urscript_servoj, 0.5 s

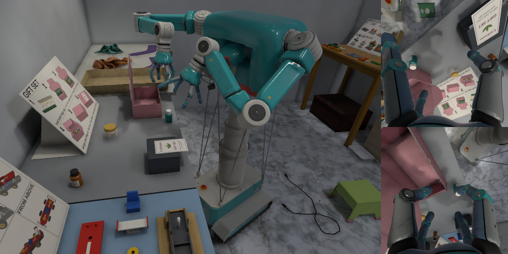R joints 71 63 -61 134 83 -87 6, 359 -191 940, 14 8 -99, 17 98 10, 66, tips 0 -40 123, 39 0 124, 0 39 123, -40 0 123. L joints 52 12 -39 120 34 -115 -35, 414 20 949, 42 -22 -88, 33 94 -8, 110, tips 0 62 123, 96 0 108, 0 -61 123, -96 0 108. Torso joints 418. Base. Camera 930 723 1365, -53 -65 -54, -78 62 3
servoj([1.2381, 1.0922, -1.0674, 2.3349, 1.4407, -1.5267, 0.0996]) # right
rq_move(123) # right
set_thumb([0.000, -0.040, 0.123]) # right
set_index([0.039, 0.000, 0.124]) # right
set_middle([0.000, 0.039, 0.123]) # right
set_ring([-0.040, 0.000, 0.123]) # right
servoj([0.9026, 0.2162, -0.6850, 2.0922, 0.6018, -2.0098, -0.6052]) # left
rq_move(33) # left
set_thumb([0.000, 0.062, 0.123]) # left
set_index([0.096, 0.000, 0.108]) # left
set_middle([0.000, -0.061, 0.123]) # left
set_ring([-0.096, 0.000, 0.108]) # left
set_torso([0.418])
set_base([0.000, 0.000, 0.0000])

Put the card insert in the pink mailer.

servoj([1.2383, 1.0941, -1.0665, 2.3380, 1.4416, -1.5273, 0.1010]) # right
rq_move(122) # right
set_middle([0.000, 0.040, 0.123]) # right
set_ring([-0.041, 0.000, 0.123]) # right
servoj([0.9017, 0.2163, -0.6857, 2.0909, 0.6030, -2.0053, -0.6088]) # left
rq_move(32) # left
set_index([0.096, 0.000, 0.109]) # left
set_middle([0.000, -0.061, 0.124]) # left
set_base([-0.064, 0.011, -0.1245])
